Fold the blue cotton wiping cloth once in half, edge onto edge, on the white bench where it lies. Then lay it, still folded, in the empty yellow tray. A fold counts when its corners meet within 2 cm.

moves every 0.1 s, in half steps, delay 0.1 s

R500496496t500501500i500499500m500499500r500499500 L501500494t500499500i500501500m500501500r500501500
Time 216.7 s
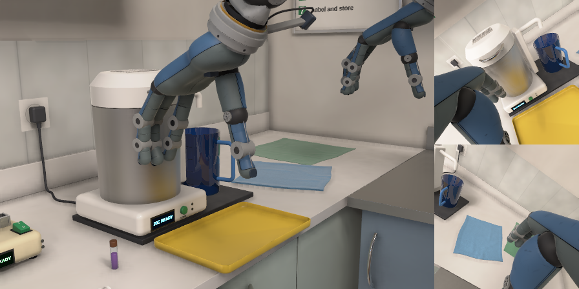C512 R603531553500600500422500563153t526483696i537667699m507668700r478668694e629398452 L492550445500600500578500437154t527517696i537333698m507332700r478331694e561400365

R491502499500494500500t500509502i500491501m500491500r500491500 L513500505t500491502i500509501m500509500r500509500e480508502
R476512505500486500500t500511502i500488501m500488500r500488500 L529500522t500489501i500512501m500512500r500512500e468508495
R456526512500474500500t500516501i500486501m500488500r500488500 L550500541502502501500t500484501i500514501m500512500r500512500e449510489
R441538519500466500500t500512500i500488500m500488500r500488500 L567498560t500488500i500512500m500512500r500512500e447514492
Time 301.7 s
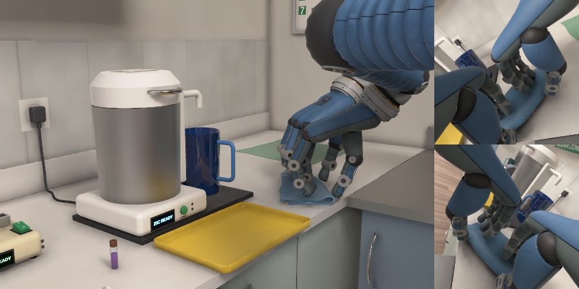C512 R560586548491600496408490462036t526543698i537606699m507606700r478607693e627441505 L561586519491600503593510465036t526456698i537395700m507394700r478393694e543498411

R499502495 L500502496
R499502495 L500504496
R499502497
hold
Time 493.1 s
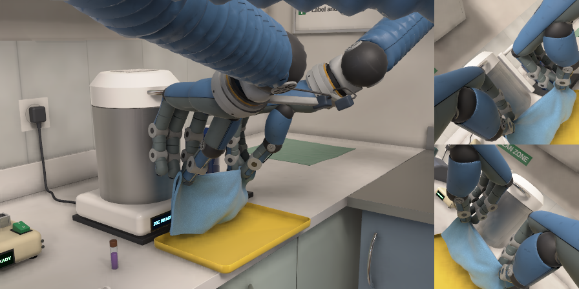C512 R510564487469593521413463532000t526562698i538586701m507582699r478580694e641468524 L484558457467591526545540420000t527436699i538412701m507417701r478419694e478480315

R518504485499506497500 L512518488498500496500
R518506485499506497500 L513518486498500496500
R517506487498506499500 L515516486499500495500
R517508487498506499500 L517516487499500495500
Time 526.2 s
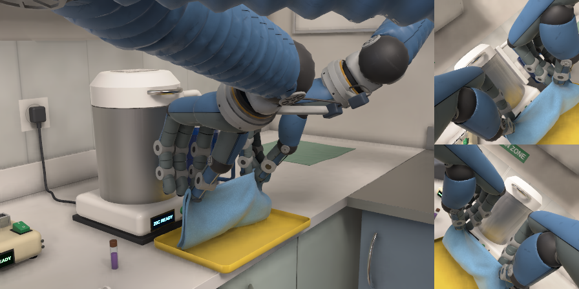C512 R517562477472593522415465539000t526562698i538586701m507582699r478580694e636465521 L488563449472593525547536420000t527436699i538412701m507417701r478419694e477482309

R502488501502498501500 L503484502501500503500
R501480505 L505468503502500504500
R502470508501496503500 L506448506504500505500
R502462513501494503500 L507436508504500505500
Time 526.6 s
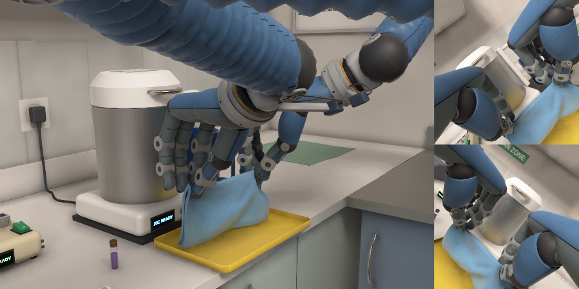C512 R516560478471593522415465538000t526562698i538586701m507582699r478580694e637464521 L488559450470592526547538420000t527436699i538412701m507417701r478419694e477480309

R494460522502492504500 L503428515505500507500e502480508
R484462532506490506500 L500424523507500508500e504478516
R470470543508488507500 L495428532507498511500e502484524
R459478550509488508500 L490436536509498512500e501488526
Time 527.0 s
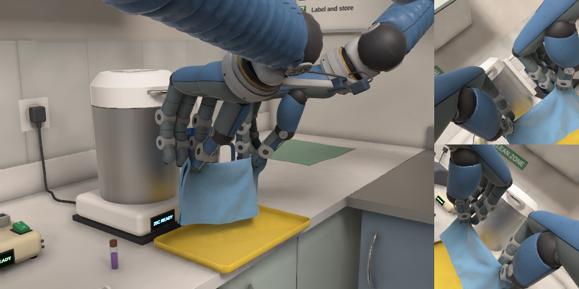C512 R514555481468592523414462533000t526562698i538586701m507582699r478580694e641461522 L488549452467590529545542421000t527436699i538412701m507417701r478419694e478477309

R452488555509488508500e510520511 L486456536508498510500e502496529
R448498553509488508500e499526506 L485476533508498507500
R451504548509490508500e494530506 L485492526
R456504539509490508500e489528503 L488500521505500503500
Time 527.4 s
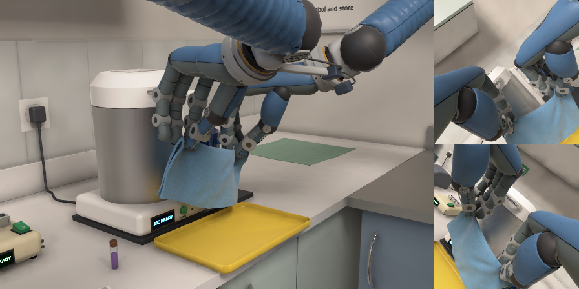C512 R506554490464590525413458525000t526562698i538587701m507582699r478580694e643462523 L485542459462587532544547424000t527436699i538412701m507417701r478419694e478475313

R466502531508492507500e487524502 L491498516505500503500
R475500523507494504500e488518500 L494498510
R486500513
hold
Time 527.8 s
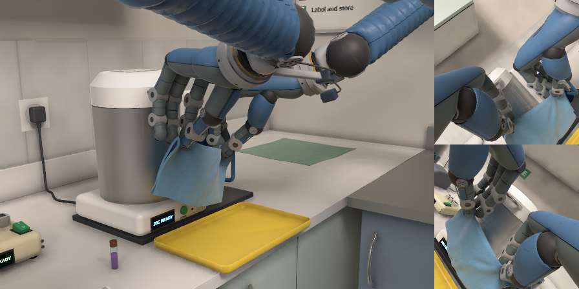C512 R499555496461588527413456519000t527562698i538587701m507582699r478580694e643465523 L483542462461586533544549425000t527436699i538412701m507417701r478419694e478476315

R500498500501500503500
R501496498 L503496499
hold
hold
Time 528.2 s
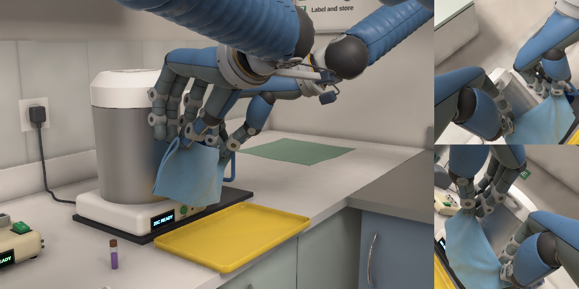C512 R499555497460588528413455519000t527562698i538587701m507582699r478580694e643466524 L483542462461586534544549425000t527436699i538412701m507417701r478419694e478476315

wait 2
R501496498
R499494497
hold
R501496498
hold
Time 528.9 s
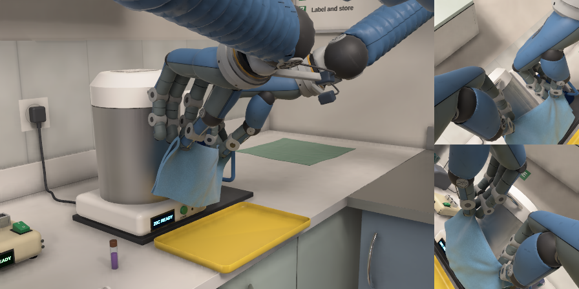C512 R499555496460588528413455519000t527562698i538587701m507582699r478580694e642465524 L483542462461586534544549425000t527436699i538412701m507417701r478419694e478476316

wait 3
R507506495 L504506498
R515514490498500499500 L504514498499502502500
R523520488497502498500 L505520499
R529518489495504497500 L507518500497504501500
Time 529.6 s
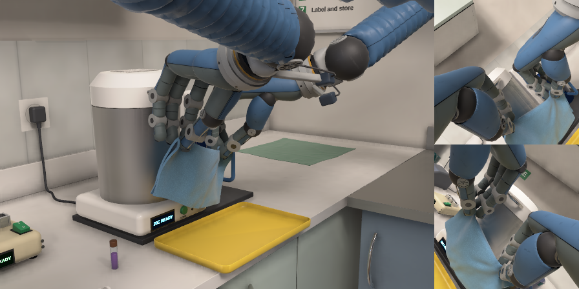C512 R500556496461588527413455519000t527562698i538587701m507582699r478580694e642466524 L483543462461586533543549425000t527436699i538412701m507417701r478419694e478477316

R532514489493504496500 L510514503
R536512491491506495500 L510512506496504500500
R536512493492506493500 L511512509
R536512493492508493500e507504504 L510512511497504501500
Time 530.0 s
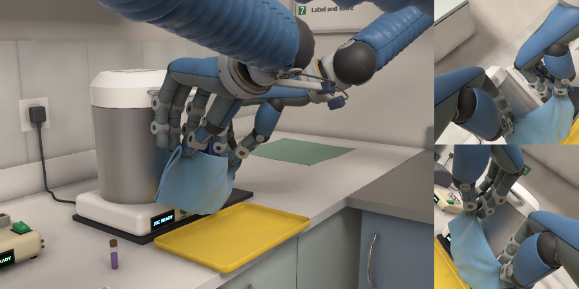C512 R504559494462589525413457523000t526562698i538587701m507582699r478580694e644467525 L484547462461586533542548423000t527436699i538412701m507417701r478419694e478478317

R535510492491508495500 L509514512498504499500
R532510489491510495500 L506516510499502497500
R528508484493510496500 L499520506498500496500
R521504480493510496500 L491524499499498495500
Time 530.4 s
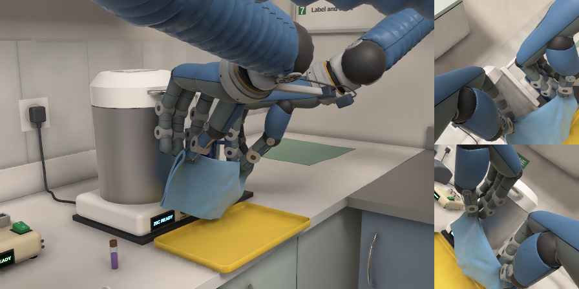C512 R511562493466592522413461530000t526562698i538586701m507582699r478580694e646467525 L486550465463587532541546421000t527436699i538412701m507417701r478419694e478479319

R512502475495508497500 L486526492499498495500
R504500473497506498500 L485528486499498495500
R500500472499504497500 L485528482499498495500
R498500471502504497500 L487528479496498495500
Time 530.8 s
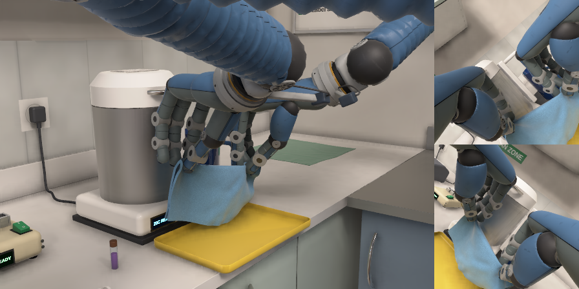C512 R513562490468592521414463535000t526562698i538586701m507582699r478580694e645467525 L484554464465588530543544421000t527436699i538412701m507417701r478419694e478480319

R498502476502504497500e465504489 L493526477496498495500
R498502476500504496500 L498524476495498493500
R500502479 L504520473495498493500
R501502482499504497500 L510518471495498493500
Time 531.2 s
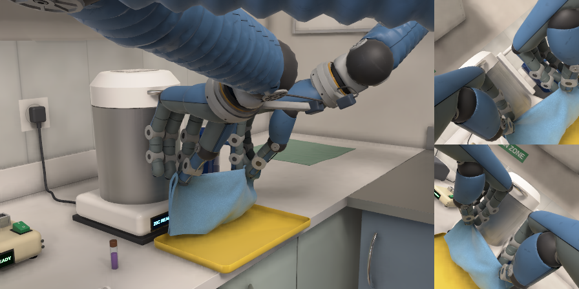C512 R512563486470593522414464537000t526562698i538586701m507582699r478580694e640467523 L482559461467590528545541421000t527436699i538412701m507417701r478419694e478482316

R505502484 L513514470494498494500
R504502486 L515510474496498495500
R505500491500502500500 L511504481
hold
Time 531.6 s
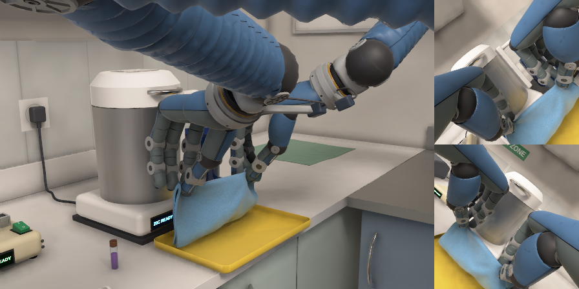C512 R513564483472593522415465539000t526562698i538586701m507582699r478580694e636467522 L484563455471592525547537420000t527436699i538412701m507417701r478419694e477482313

L505498496498500499500
L503498499
hold
hold
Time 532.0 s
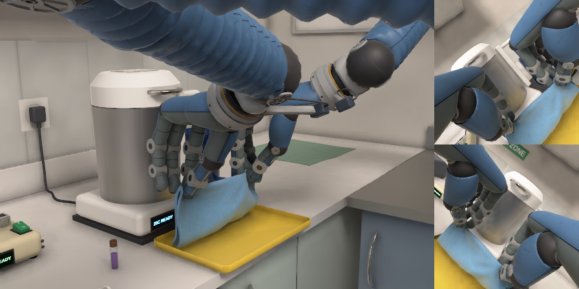C512 R513564483472593522415465539000t526562698i538586701m507582699r478580694e636467521 L484563455471592525548536420000t527436699i538412701m507417701r478419694e477482313

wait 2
R502498497 L507498495
R505498496 L513498489
R506500494 L515498486
L516498484
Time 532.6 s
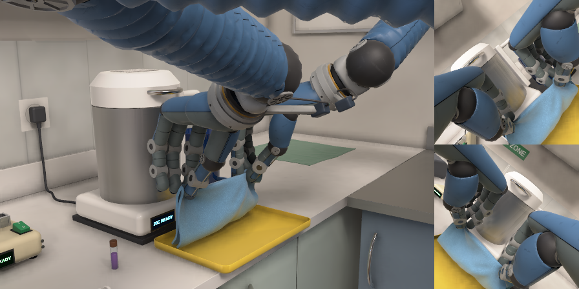C512 R513564482472593522415465539000t526562698i538586701m507582699r478580694e636467521 L485563454471593525548536420000t527436699i538412701m507417701r478419694e477482312

R506500494 L516498484
L518498485
hold
hold
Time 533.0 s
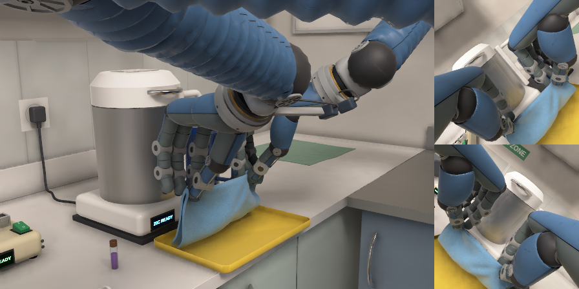C512 R513565482472593522415465539000t526562698i538586701m507582699r478580694e636467521 L487563452471592525548536420000t527436699i538412701m507417701r478419694e477482311

hold
hold
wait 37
R501496498 L497496501
R498496499 L494496503
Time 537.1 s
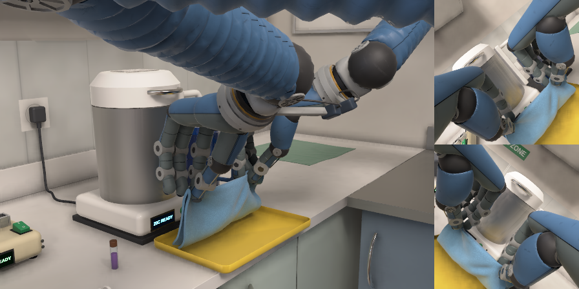C512 R513565482472593522415465539000t526562698i538586701m507582699r478580694e636467521 L488563451471593525548536420000t527436699i538412701m507417701r478419694e477482311

R496496500 L487496506
R493498500 L486498508
R493498500 L486498508
L487498506
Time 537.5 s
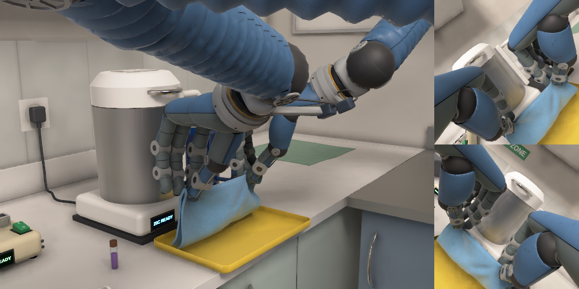C512 R512565482472593522415465539000t526562698i538586701m507582699r478580694e635467521 L486563452471593524548536420000t527436699i538412701m507417701r478419694e477482311

R497496501 L493496505
hold
hold
hold
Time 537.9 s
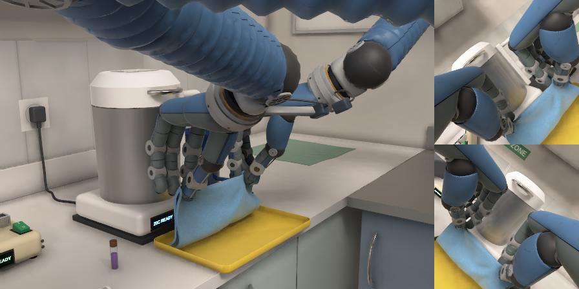C512 R511565482472593522415465539000t526562698i538586701m507582699r478580694e634467521 L484563453471593525548536420000t527436699i538412701m507417701r478419694e477481311

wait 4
R504498500
hold
hold
hold
R510504492 L510504492
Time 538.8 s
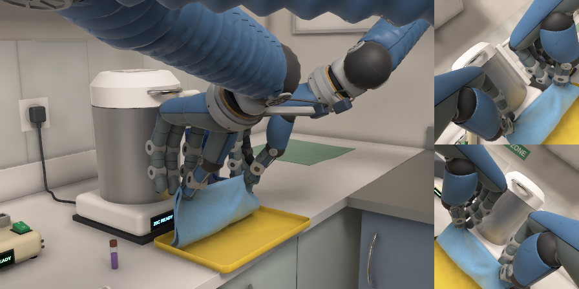C512 R512565482472593522415465539000t526562698i538586701m507582699r478580694e635467521 L484563453471593525548536420000t527436699i538412701m507417701r478419694e477482311

R518510485 L519512483498500499500
R525518480e497524505 L527520477
R526520478 L531522474498500499500
R525522480498502499500 L531524474498500499500
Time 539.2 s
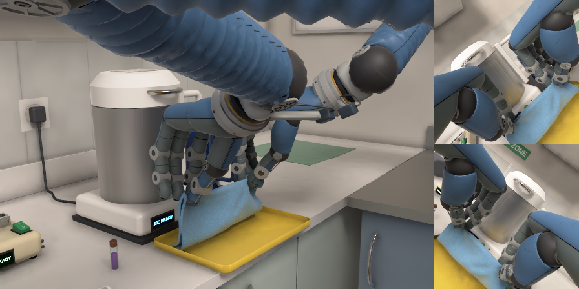C512 R514567480472593522415465539000t526562698i538586701m507582699r478580694e634468521 L487566451472593524548535420000t527436699i538412701m507417701r478419694e477482311

R524524482497502498500 L530526476e498526496
R524524482497502498500 L531528474
R525524480497502498500 L531528474498500499500
R525522480498504499500 L533524475497500498500
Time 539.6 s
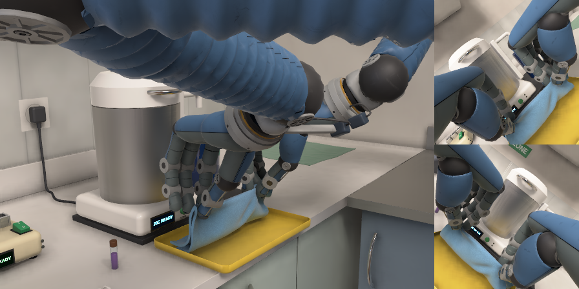C512 R518571477472594521415466540000t526562698i538586701m507582699r478580694e634471522 L491571446472593524548535420000t527436699i538412701m507417701r478419694e477486309

R526520478498504499500 L533522475
R526516478 L531518474498500496500
R525512480 L530514476
L521506484
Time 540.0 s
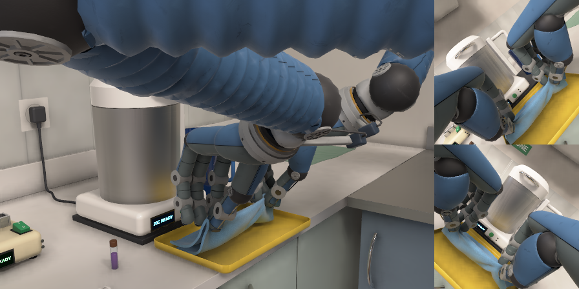C512 R522575473473594521416466542000t526562698i538586701m507582699r478580694e632474521 L496575442473594523548534419000t527436699i538412701m507417701r478419694e477489309

hold
R504498498
hold
hold
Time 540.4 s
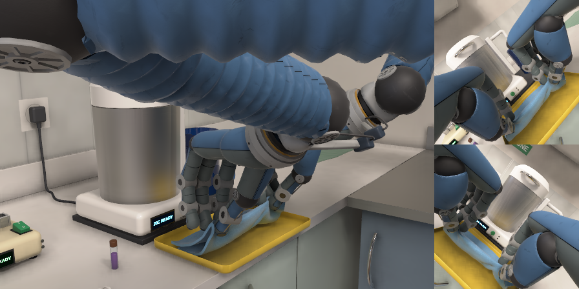C512 R523576472473594521416466542000t526562698i538586701m507582699r478580694e632474521 L498576441474594523549533419000t527436699i538412701m507417701r478419694e477490308

hold
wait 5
R506504497 L505502496498500499500
R507510495 L507508495497500498500
R511514493e498522503 L508514493
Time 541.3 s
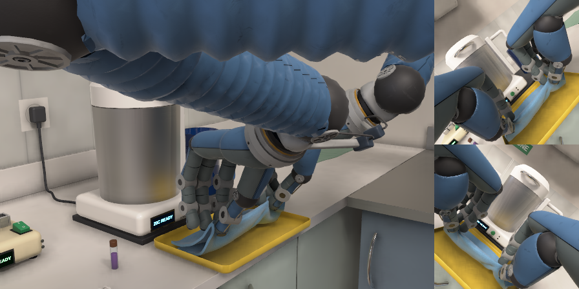C512 R523576472473594521416467542000t526562698i538586701m507582699r478580694e632474521 L498576441474594522549533419000t527436699i538412701m507417701r478419694e477490308

R511516493 L510516494498500496500
R511516493 L510516492498500496500
R510516492 L510516492496500495500
R511514490 L511514490
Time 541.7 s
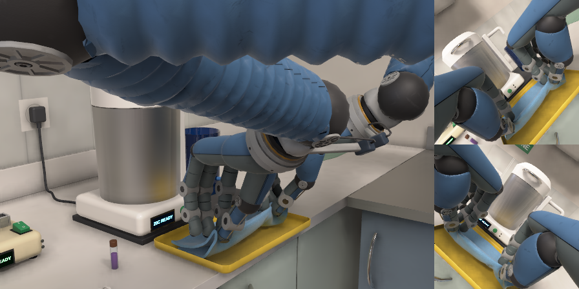C512 R525579471473594521416467542000t526562698i538586701m507582699r478580694e631477521 L500578440476595521549531419000t527436699i538412701m507417701r478419694e477490309

R511514490 L512512488
R511510490 L514508487498500499500
R512506491 L514506487
L512502491
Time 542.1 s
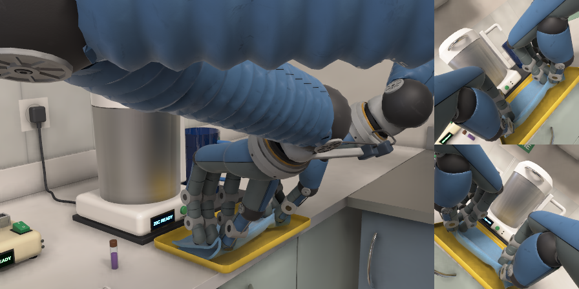C512 R526581470473594521416467542000t526562698i538586701m507582699r478580694e630479521 L501581438477595520550529418000t527436699i538412701m507417701r478419694e477491308

hold
R504498498
hold
hold
R503496499
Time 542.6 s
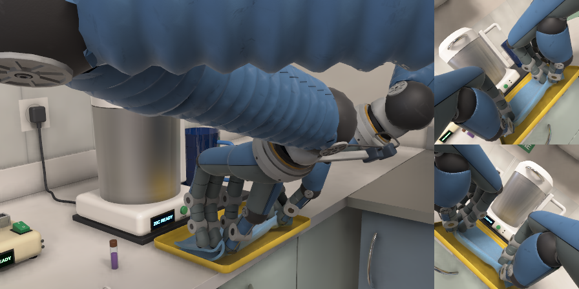C512 R527582469473594521416467542000t526562698i538586701m507582699r478580694e630479521 L502582437477595519550528418000t527436699i538412701m507417701r478419694e477492308

hold
L504496500
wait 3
Rt503525491r500501500 Lm501509495
Rt502517494i499489495m500500499r500505500 Lt501483494i499510496m501503497r500495500
Rt501501498i499508500m500510500r500513500 Lt500500498i499497499m501492499r500490500
Rt500490500i499513500m500513500r501511499 Lt499512499i499486500m500483500r500482501
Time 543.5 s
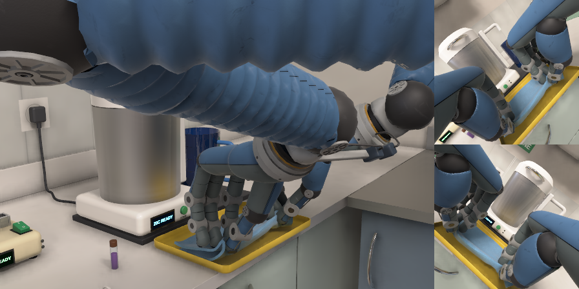C512 R527582469473594521416467542000t526563698i538589701m507585699r478585694e630479521 L503582437477595519550528418000t527435698i537411701m507415700r478415694e477491308

Rt500487500i499515500m500515501r500510499 Lt499515500i500488500m500486499r500485500
Rt500487501i500508498r500509500 Lt499515500i500491499m500489499
Rt500495501i500501499 Lt500506500i500499499m500497499
Rt500499500m500501500 Lt500501500i500502499
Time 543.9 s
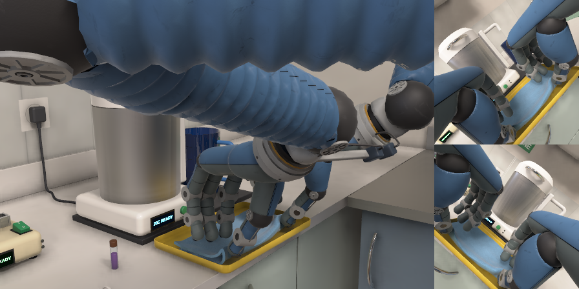C512 R527582469473594521416467542024t526550698i537601700m507599700r478598693e630479521 L503582437477595519550528418025t526451698i537400699m507400699r478400694e477491308

R503494499t500501500i500498500 L502494501m500501500
R503478499 L502478501t500499500i500501500
R503458499 L502458501t500499500
R503434499e519462504 L500436500498500499500
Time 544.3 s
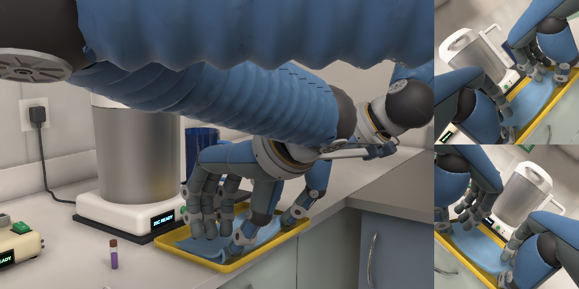C512 R527579469473594521416467542023t526550698i537599700m507599699r478600694e630477521 L502579437477595519550528418023t526450698i537401699m507401699r478400694e477490308

R504420500498500496500e523450500 L498420499498500496500
R505410503497500494500e533440503 L497410498496500495500m500500501
R509410505494500490500 L496408495494500494500
R509408505494500490500 L494408494494500494500
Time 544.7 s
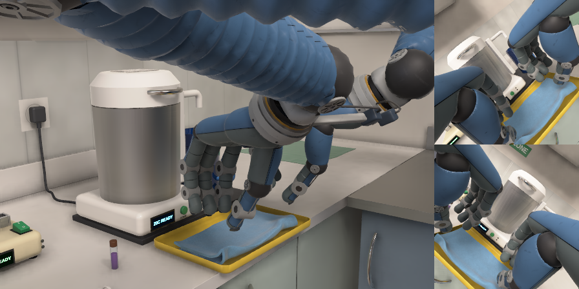C512 R527568469475595520415469543023t526550698i537599700m507599699r478600694e634471521 L502568437479596518550526418022t526449698i537401699m507401699r478400694e477483306

R510410503493500492500 L492410493494500494500e509444477
R508418502495500493500 L494420494494500494500e508452482
R506432501497500494500 L496434495496500495500e506466485
R504456500 L499456497498500496500
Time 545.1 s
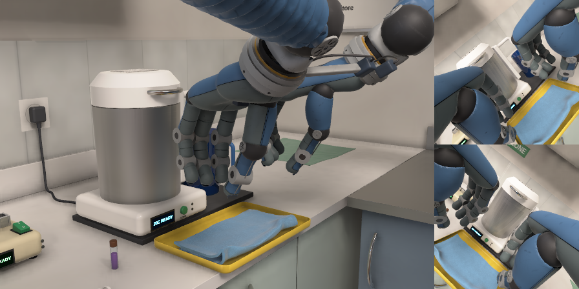C512 R529553469481597516413476544023t526550698i537599700m507599699r478600694e641457521 L501553436483598515551521417022t526449698i537401699m507401700r478400694e479471301

hold
hold
hold
hold
hold
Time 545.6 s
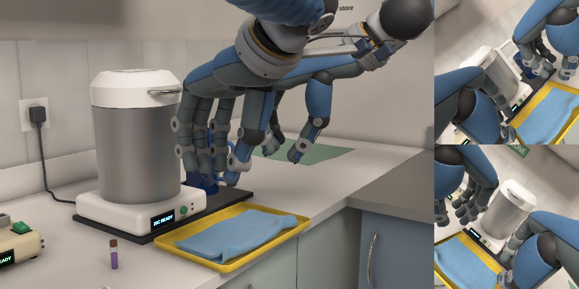C512 R529551470482597516413477544023t526550698i537599700m507599699r478600694e642455520 L500551436484598514551520416022t526449698i537401699m507401700r478400694e479470300

Lt507497500i500492502m500499500
Lt543479495i502458502m500481506r499491503
Lt573452476i505416489m499430507r497457506
Lt573426451i508393464m500385485r494413494
Lt535415433i507418460m501391468r494397472
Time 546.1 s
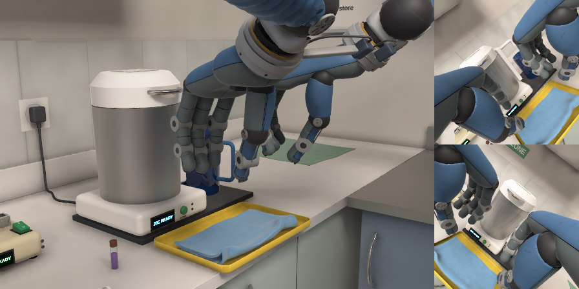C512 R529551470482597516413476544023t526550698i537599700m507599699r478600694e642455520 L500551435484598514551520417037t569431694i539359702m507377707r477387698e479470300

Lt494429441i504459472m502423455r495416459
Lt481457463i502487488m501469474
Lt489485488i499502503m500491491r499484486
Lt497510508i491531525m499536524r500510509
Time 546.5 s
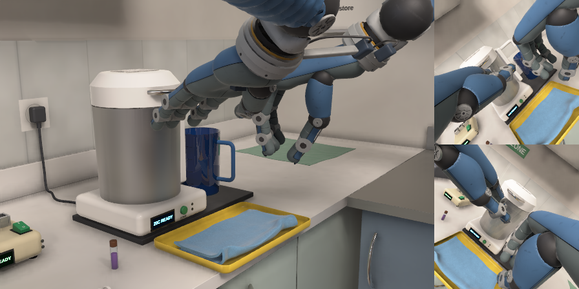C512 R529551470482597516413476544023t526550698i537599700m507599699r478600694e642455520 L500550435484598515551521417042t597337618i546278662m508259666r470274661e479470300

Lt492534521i484583542m499610529r503572533
Lt475556520i488624533m502657477r509640505
Lt456570505i495610511m504627435r511641444
L503496499t455560491m504560432r508586415
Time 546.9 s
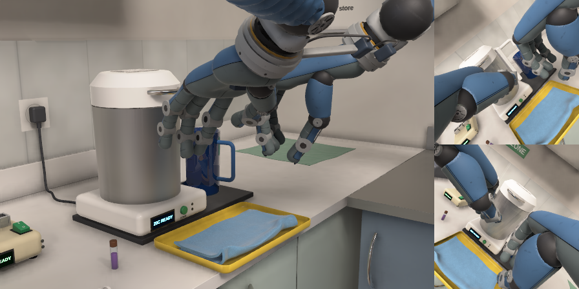C512 R529551470482597516413476544023t526550698i537599700m507599699r478600694e642455520 L500551435485598513551520416000t585367639i530355704m506370694r473349692e479470301

Lt468536491r503525439
Lt483517495i501507498m500504489
Lt495504495i501508498m500500492r500501495
Rt507503500i500508502m500501501 Lt498503496i501507498
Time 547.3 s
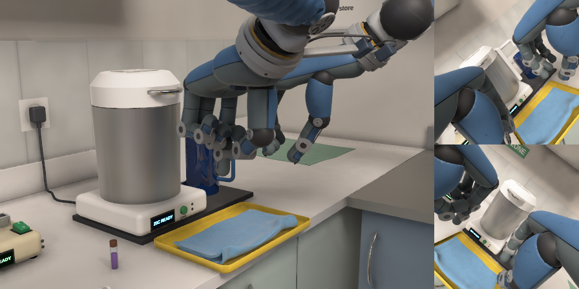C512 R529550469482597516413476544023t526550698i537599700m507599699r478600694e642455520 L500550435484598514551520416000t541427633i531418700m510430626r481436608e479470300

Rt544521495i502542502m499521507r499509503 Lt498501497i500503499
Rt573549476i506590486m499572506r498533506 Lt498499497
Rt573574451i508602468m500615484r494584495 Lt498499498
Rt535586433i508584456m502608467r493614465
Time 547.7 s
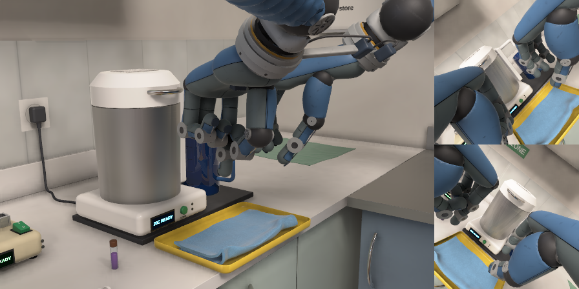C512 R529551470481597516413476544048t585580687i540663697m506646709r477621699e642455520 L500550435484598514551520416000t538430629i532423699m510430619r481436606e479470300

Rt496571440m502572460
Rt486539466i502518483
Rt490511492i498499502m500509491
Rt500487510i489464530m499470520r500487510
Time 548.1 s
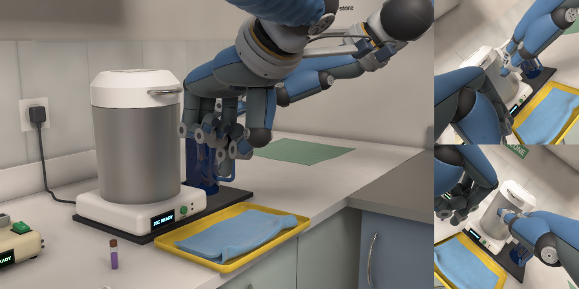C512 R529550470481597516413476544045t601660621i547725658m508739669r470723664e642455520 L500550435484598514551520416000t537430629i532423699m510430619r481436606e479470300

Rt490465521i484411546m499386528r503426530
Rt472445519i488373535m502341476r508360500
Rt451433503i496390511m504371432r511362441
Rt451442489i501434495m504442428r509417422
